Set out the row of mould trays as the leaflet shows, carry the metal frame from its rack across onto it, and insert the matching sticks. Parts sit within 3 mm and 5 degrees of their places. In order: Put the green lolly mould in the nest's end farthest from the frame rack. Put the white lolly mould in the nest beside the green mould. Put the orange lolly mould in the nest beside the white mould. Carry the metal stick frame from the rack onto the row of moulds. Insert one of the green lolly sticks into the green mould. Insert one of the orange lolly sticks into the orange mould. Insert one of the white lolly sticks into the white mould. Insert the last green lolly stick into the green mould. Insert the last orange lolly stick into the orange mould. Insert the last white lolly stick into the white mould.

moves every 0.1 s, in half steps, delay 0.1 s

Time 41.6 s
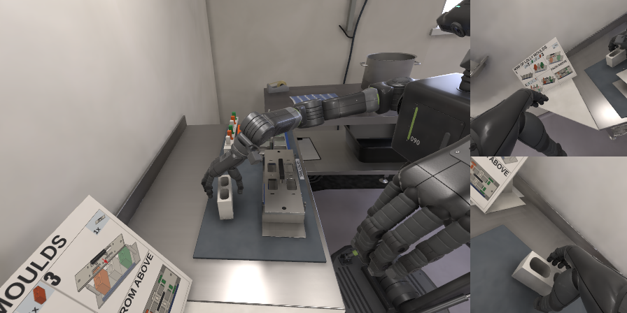C532 R484617386499600500400499495071t515504625i521590626m504589625r487590622l472592608e560584447 L548558294501600501599499513096t515512623i521394624m504394625r487393622l472396602e626560272

Rt500503500i500496500m500495500r500495500l500493501
Rt500503500i500496500m500495500r500495500l500493500
Rt500503500i500496500m500495500r500495500l500495500
Rt500504500i500496500m500495500r500495500l500495500
Ri500496500m500495500r500495500l500494500
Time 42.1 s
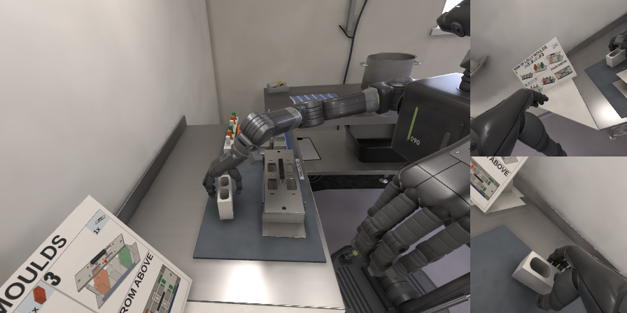C532 R484617386499600500400499495060t515508625i521584626m504582625r487583622l472583609e560584447 L548558294501600501599499513096t515512623i521394624m504394625r487393622l472396602e626560272

Rt500504500i500495500m500495500r500495500
Rt500504500i500495500m500495500r500495500l500495500
Rt500504500i500495500m500495500r500495500l500494500
Rt500505500i500494500m500495500r500495500
Rt500505500i500494500m500495500r500495500l500495500
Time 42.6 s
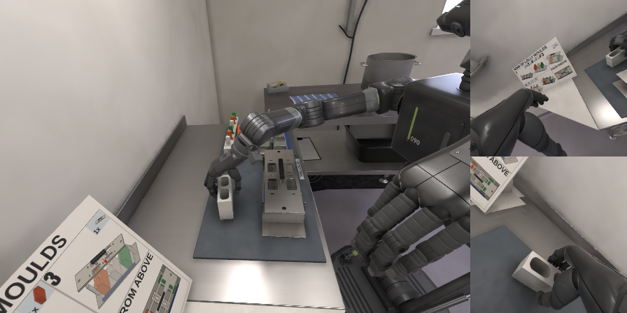C532 R484617386499600500400499495046t515514625i521576626m504574626r487574622l472573609e560584447 L548558294501600501599499513096t515512623i521394624m504394625r487393622l472396602e626560272

Rt500505500i500494500m500494500r500495500l500495500
Rt500505500i500494500m500500499r500495500l500495500
Rt500501500i500494500r500494500l500495500
Rt500507499i500496499m500497499r500495500l501498500
Rt501521495i499491497m500493499r500497499
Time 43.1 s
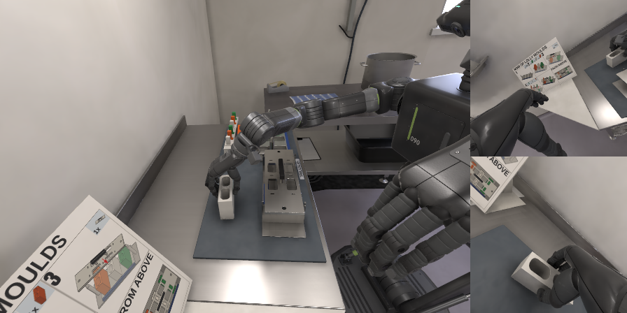C532 R484617386499600500400499495038t515517625i521569626m504571625r487568622l472567609e560584447 L548558294501600501599499513096t515512623i521394624m504394625r487393622l472396602e626560272

R502492502t503534490i499486495m500490498r501496499l501499500
R502480502t503536488i499483494m500491497r501495498l500499500
R503456506500496500500t502535488i500481494m500490497e498472500
R508430513500490500500t501534489i500480494m501489497l500498500e498464512
R516416534500480502500t500534489e493462543
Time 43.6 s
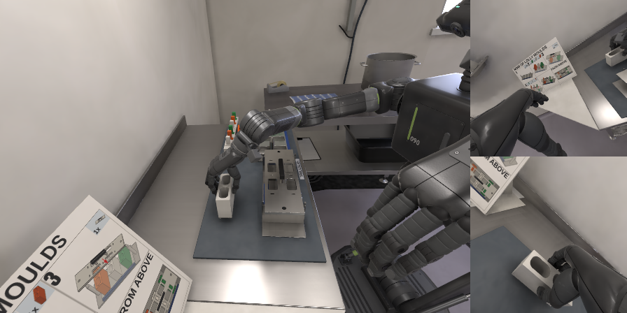C532 R484614386500600500400500494034t517520624i521570625m504569625r487567622l472566609e560582447 L548558294501600501599499513096t515512623i521394624m504394625r487393622l472396602e626560272

R530416559500468500500e496480577
R539432586500462500500e499494605
R547450601500458500500e507506618
R552462610500456500500
R554468610500456498500
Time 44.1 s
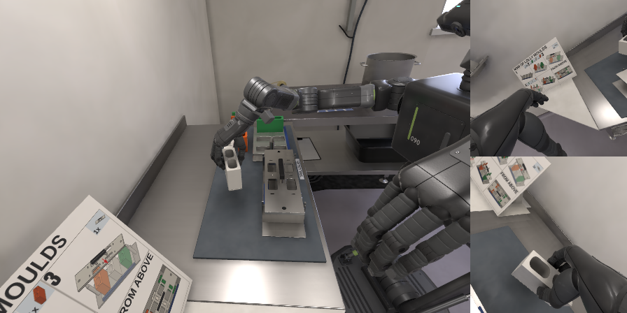C532 R491597402498600500406498467034t517520624i521569625m505568625r488567622l472565609e560579472 L548558294501600501599499513096t515512623i521394624m504394625r487393622l472396602e626560272

R556472610500456498500t499535488l500498500
R556476610500456498500
R556480610500456498500
R552478610500456498500
R552478610500456498500
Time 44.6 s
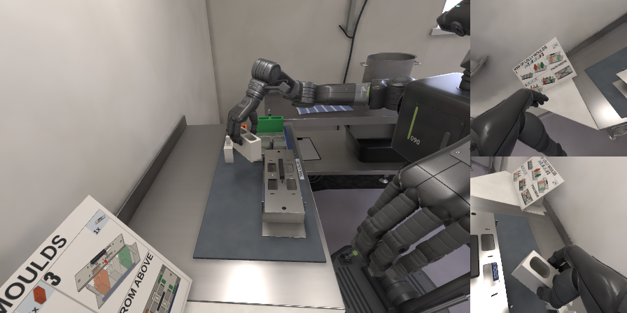C532 R503592425499600500421499439034t517520624i521569625m505568625r488567622l472565610e567582492 L548558294501600501599499513096t515512623i521394624m504394625r487393622l472396602e627560272

R552476608500458498500
R554478608500458498500
R558478608500456500500t498535488
R558482612500456500500
R559488614500456498500e551496556
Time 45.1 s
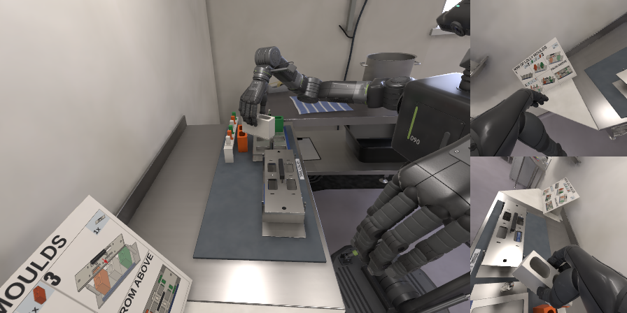C532 R516587452499600500449499414034t516520624i521569625m505568625r488567622l472565610e580583512 L548558294501600501599499513096t515512623i521394624m504394625r487393622l472396602e626560272

R554502612500456498500e553500552
R554520608500456498500e552504548
R546546593500458498500
R535570572500460498500
R522580546500468498500
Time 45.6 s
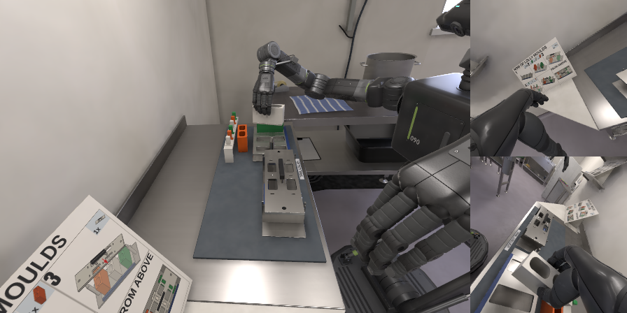C532 R527590475499600499478499402034t516520624i521569625m505568625r488567622l472565610e590584521 L548558295501600501599499513096t515512623i521394624m504394625r487393622l472396602e626560272

R511576525500480498500
R505560509
R502544504502498500500
R502526502t497535489i499482495m500489496l501499499
R502512500
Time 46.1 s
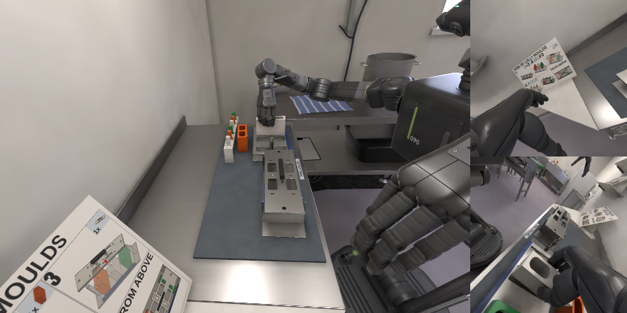C532 R530607481500600499494499400034t516520624i521569625m505568625r488567622l472565610e595589524 L547558295501600501599499513096t515512623i521394624m504394625r487393622l472396602e626560272

hold
hold
hold
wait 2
R502494498
Rt500536488r500496499
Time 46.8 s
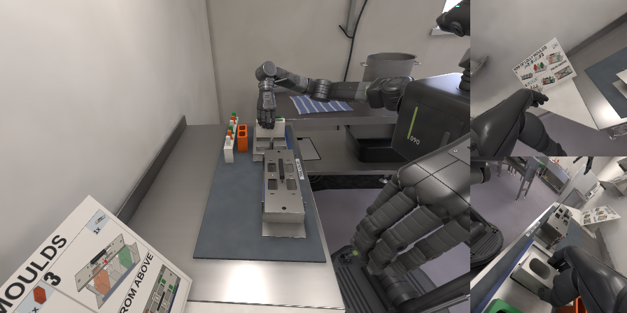C532 R530609481500600499494499400034t514519625i521568625m504568625r488567622l472566609e595590524 L548558295501600501599499513096t515512623i521394624m504394625r487393622l472396602e626560272

hold
hold
R503502496500498500500
R505508493500494500500
R505514493500494498500
R503516496500494498500
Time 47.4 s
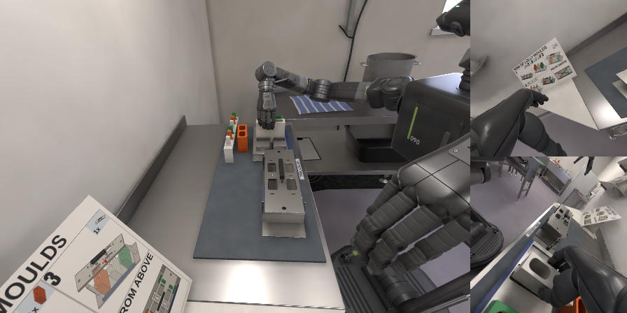C532 R530609480500600499495499400034t514519625i521568625m504568625r487567622l472566609e595590524 L548558295501600501599499513096t515512623i521394624m504394625r487393622l472396602e626560272

R502516498
R502516500
R502514500t501536488i500483495l500499500
R502514500
hold
